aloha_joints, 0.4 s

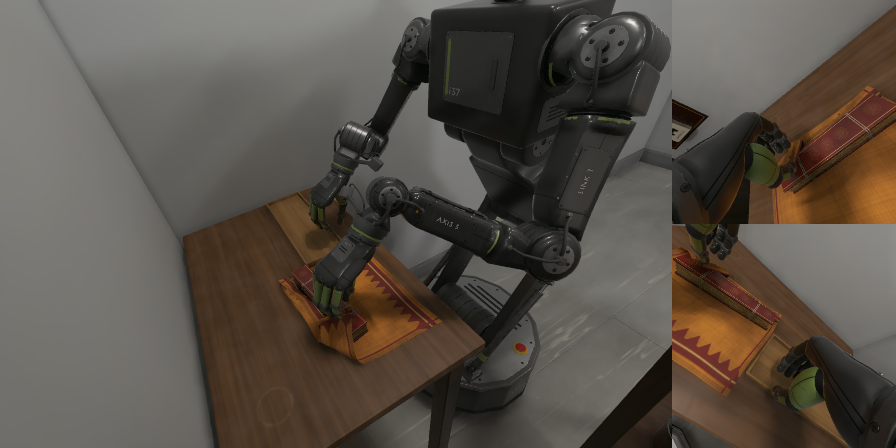R joints 19 24 -39 124 8 -93 41, 420 -109 64, 0 0 -100, 100 8 0, 20, tips 15 29 124, 21 65 125, 4 64 125, -13 65 121, -27 67 109. L joints 25 12 -31 105 -4 -86 35, 531 126 75, 11 6 -99, -99 -8 -12, 21, tips 15 -29 124, 21 -65 125, 4 -65 125, -13 -65 121, -28 -68 109. Torso joints 449. Base. Camera 652 504 549, -29 -75 -60, -88 45 -14
[0.438, 0.215, -0.535, 1.832, -0.068, -1.498, 0.608, 0.22, 0.015, -0.029, 0.124, 0.021, -0.065, 0.125, 0.004, -0.065, 0.125, -0.013, -0.065, 0.121, -0.028, -0.068, 0.109, 0.328, 0.419, -0.678, 2.157, 0.139, -1.615, 0.718, 0.21, 0.015, 0.029, 0.124, 0.021, 0.065, 0.125, 0.004, 0.064, 0.125, -0.013, 0.065, 0.121, -0.027, 0.067, 0.109, 0.449, 0.000, 0.000, 0.000]

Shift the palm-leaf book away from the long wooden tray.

[0.471, 0.206, -0.687, 1.798, -0.191, -1.471, 0.821, 0.22, 0.015, -0.028, 0.124, 0.021, -0.065, 0.125, 0.004, -0.065, 0.125, -0.013, -0.065, 0.121, -0.028, -0.068, 0.109, 0.322, 0.429, -0.671, 2.164, 0.144, -1.614, 0.716, 0.21, 0.015, 0.029, 0.124, 0.021, 0.064, 0.125, 0.004, 0.064, 0.126, -0.012, 0.065, 0.121, -0.027, 0.067, 0.109, 0.449, 0.000, 0.000, 0.000]
